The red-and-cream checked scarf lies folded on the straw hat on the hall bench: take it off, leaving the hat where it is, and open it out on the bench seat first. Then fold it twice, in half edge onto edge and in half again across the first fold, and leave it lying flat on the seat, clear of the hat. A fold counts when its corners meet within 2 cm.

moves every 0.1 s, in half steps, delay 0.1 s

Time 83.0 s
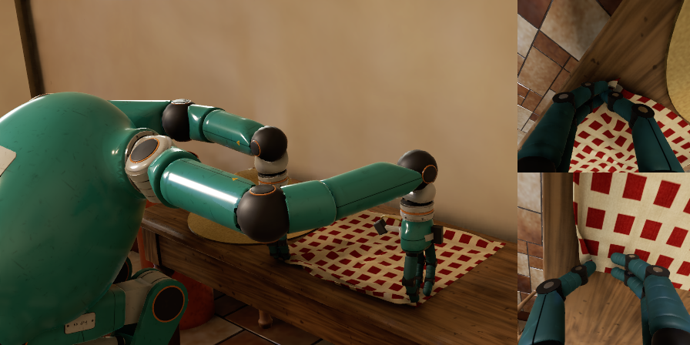C520 R561693608498600496548505588020t500481645i512518646m488518646e495636578 L500691660503600498516501599000t500503646i512498646m488494648e450634717

R501502497504500498500
R498502496507500497500m500501500
R499502498
hold
hold
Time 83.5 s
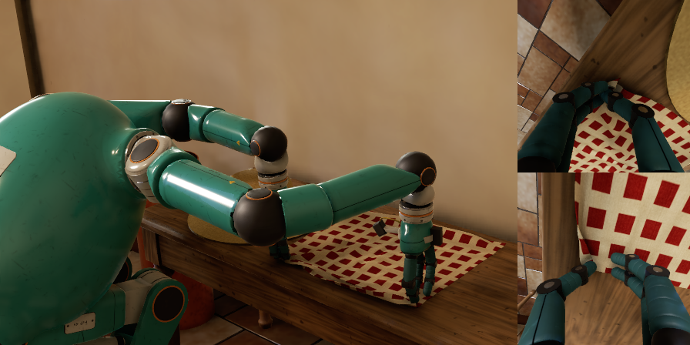C520 R561693607499600499548501588020t500481645i512518646m488518646e494637577 L500691660503600498516501599000t500503646i512498646m488494648e450634717

hold
R501502502496500502500
R501502502493500503500
hold
Rt500500501
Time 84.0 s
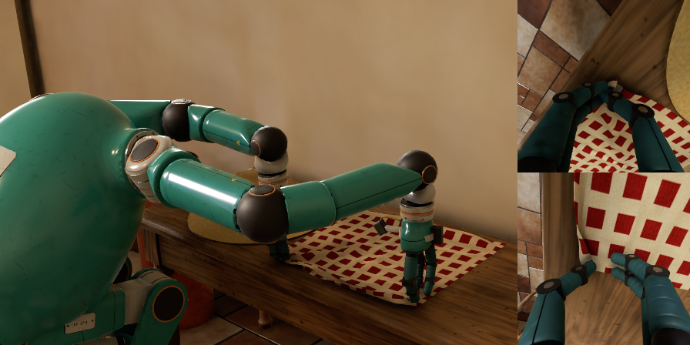C520 R561693608498600496548505588020t500481645i512518646m488518646e495636578 L500691660503600498516501599000t500503646i512498646m488494648e450634717

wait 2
R499502498502500499500m500500501
R499502498504500498500t500500499
Ri500501500
hold
Rt500499500
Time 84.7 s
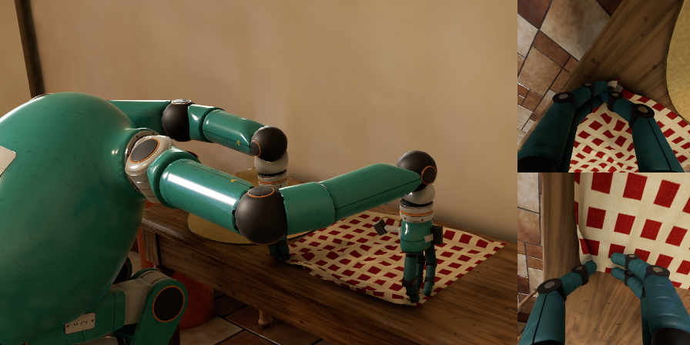C520 R561693608499600497548503588020t500481645i512518646m488518647e494637577 L500691660503600498516501599000t500503646i512498646m488494648e450634717

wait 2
R499504498504500498500
R499504498507500497500
hold
Rt500500501
hold
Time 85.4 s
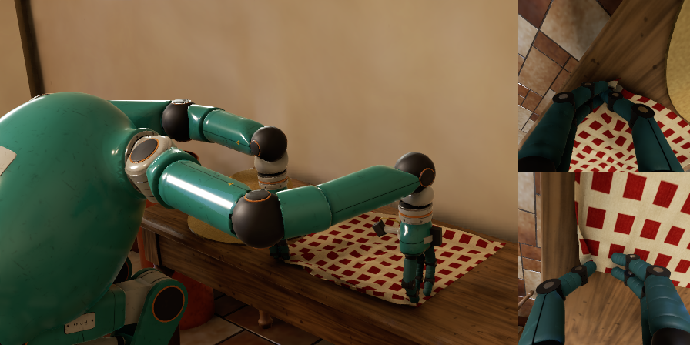C520 R561693607500600501548499588020t500481645i512518646m488518647e493638576 L500691660503600498516501599000t500503646i512498646m488494648e450634717

Rm500501500
hold
R500502500
R500502500498500501500
Rt500499500m500500499
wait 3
R499500498t500495500i500503500m500503500
R498500496t500492500i500504500m500505500
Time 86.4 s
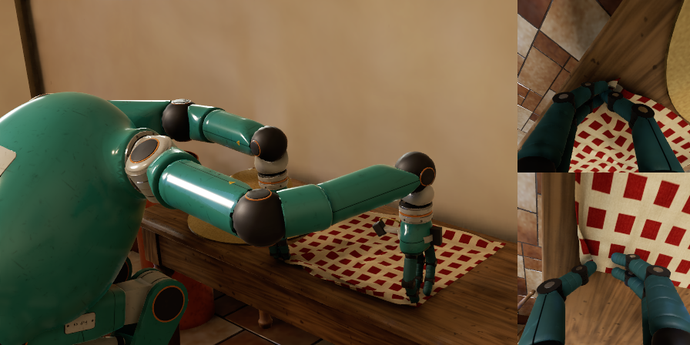C520 R561693607500600499548501588020t500481645i512518646m488518646e493638577 L500691660503600498516501599000t500503646i512498646m488494648e450634717

R498502495t500491500i500505500m500505500
R498500495t500492501i500504500m500504501
R497500493t500491501i500505500m500505501
R497500493t500491500i500506500m500506500
R497502493t500492500i500505500
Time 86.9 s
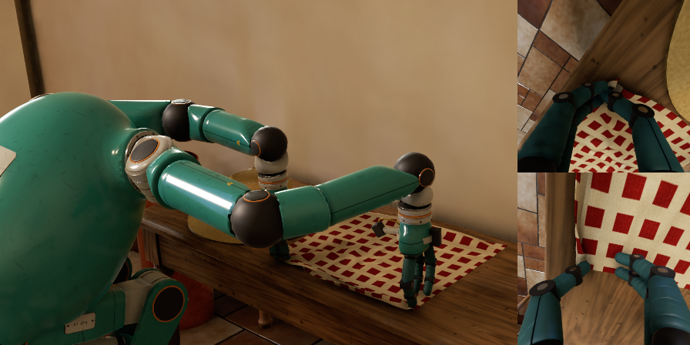C520 R560693606500600500548500588036t500471646i512524646m488524647e492638576 L500691660503600498516501599000t500503646i512498646m488494648e450634717

R498502495t500493500i500505500m500505500
R498500495t500493500i500505500m500505500
R497500493t500492500i500506500m500507500
R495500493i500505500m500505500
R496500495t500494500i500506500m500506500
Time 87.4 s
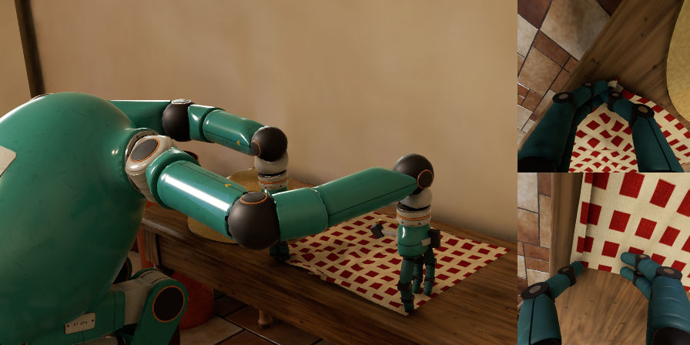C520 R559693604500600500548500588054t500461645i512532647m488532646e491638575 L500691660503600498516501599000t500503646i512498646m488494648e450634717

R498500495t500499500
R498500495i500506500m500506500
R498500495
R498500495t500498500i500506500m500506500
R498500495t500498500
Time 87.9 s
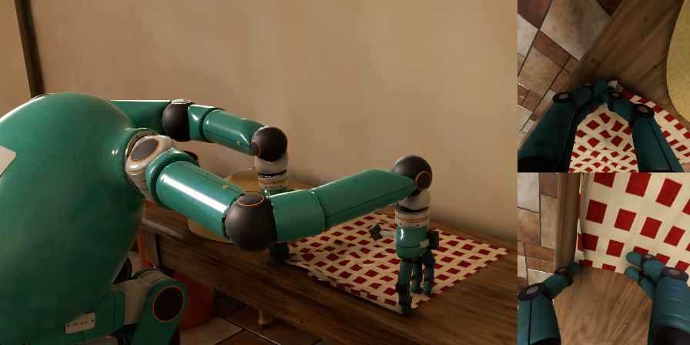C520 R558693603500600500548500588065t500457645i512539647m488539646e490639574 L500691660503600498516501599000t500503646i512498646m488494648e450634717

R498498495
R498488496
R500476500
R502454505
R503438507
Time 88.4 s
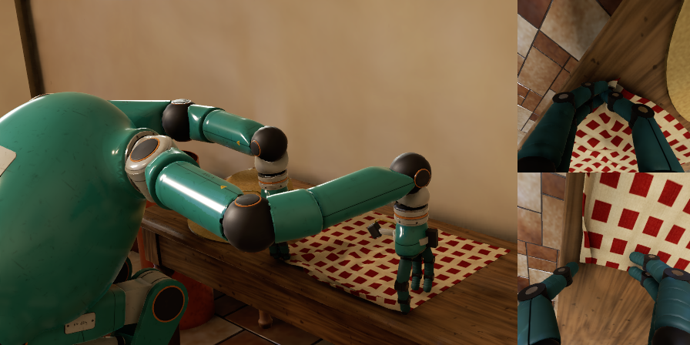C520 R558690602500600500548500588071t500456645i512543647m488543646e489638574 L500691660503600498516501599000t500503646i512498646m488494648e450634717

R502456505
hold
R501498502
hold
R500500500498494501500t500504500i500496500m500496500 Lt500489494i500506497
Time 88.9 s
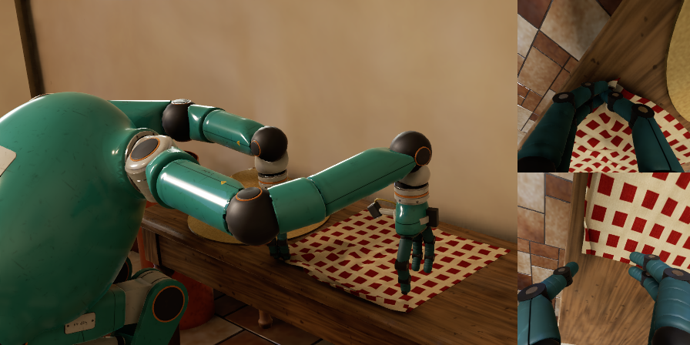C520 R558682603500600500548500588071t500456645i512543647m488543646e491636575 L500691660503600498516501599000t500503646i512498646m488494648e450634717

R500502500498456501500t500512500i500488500m500488500 Lt500497497i500499499m500505497
R500500500500416500500t500512500i500488500m500488500 Lt500511499i500488500m500492498
R500500500501396502500t500512500i500488500m500488500 Lt500515499i500481501m500484499
R500500500501392502500t500511500i500488500m500488500 Lt500521500m500481499
R500500500500392500500t500503500i500498500m500498500 Lt500515501i500487501m500486500
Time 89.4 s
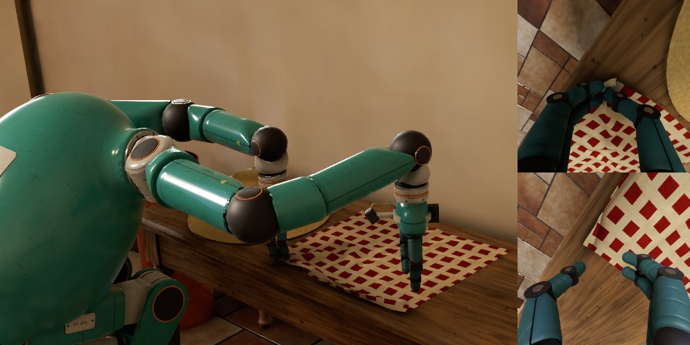C520 R558682603500600499499501600048t500467645i512532647m488532647e491635575 L500691660503600498516501599004t500511645i512489646m488489646e450634717

R500500500500392500500t500502500i500498500m500498500 Lm500493500
R500500500500390500500t500502500i500498500m500498500
R500500500500392500500t500507498i500494499m500494499
R500500500500392500500t500501500i500499500m500499500
R500500500498390501500t500505499i500496499m500497499
